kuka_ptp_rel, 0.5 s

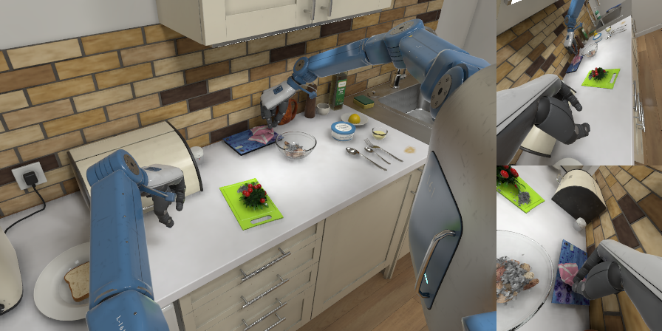R joints 14 88 -45 58 149 -41 -91, 541 -948 1000, 10 -18 -98, 91 41 2, 0, tips 18 55 177, 24 73 178, 9 63 92, -14 60 83, -30 58 75. L joints 68 8 -73 74 92 -62 -40, 710 -230 1105, -2 -11 -99, 11 99 -11, 20, tips 21 -37 177, 22 -96 178, 9 -62 105, -14 -57 94, -30 -55 85. Torso joints 568. Camera 370 439 1765, 16 -80 -58, -98 -19 -2

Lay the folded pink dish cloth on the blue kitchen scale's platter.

R: PTP_REL {A1 1.35, A2 0.82, A3 0.60, A4 2.26, A5 -3.74, A6 0.69, A7 2.25}
R: SET_ring({ring_x 0.1, ring_y -1.3, ring_z 0.5})
L: PTP_REL {A1 -0.02, A2 0.05, A3 0.02, A4 0.03, A5 0.02, A6 0.00, A7 -0.04}
L: GRIP(19.9)
